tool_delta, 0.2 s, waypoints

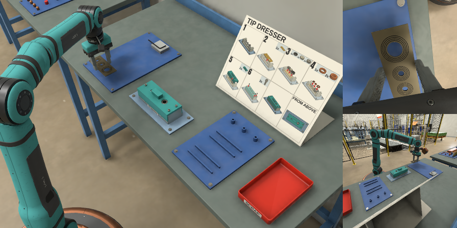R -358 952 1219, 0 100 0, -79 0 -61, 56. Camera 1018, -5 72 69, 100 7 0

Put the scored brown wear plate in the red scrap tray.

R548494451500500510487
